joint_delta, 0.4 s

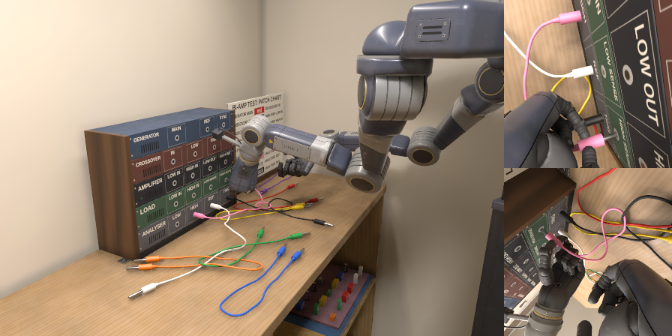R joints 7 49 -45 42 111 -78 77, 538 102 991, -25 88 41, 3 43 -90, 12, tips 17 28 107, 17 66 108, 6 44 75, -10 40 66, -21 39 60. L joints -37 47 67 84 -26 -80 107, 619 213 912, 78 -42 -47, 24 -48 84, 1, tips 18 -35 106, 18 -58 108, 7 -45 62, -10 -43 56, -22 -42 50. Torso joints 614. Base. Camera -394 833 1311, 80 -53 -28, -56 -83 -1

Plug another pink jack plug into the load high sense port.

R499501500497501500499500i500500500m500500500r500500500l500500500 L528515490467495511495499t502483490i504517490m500500500r500500500l500500500 B500500500
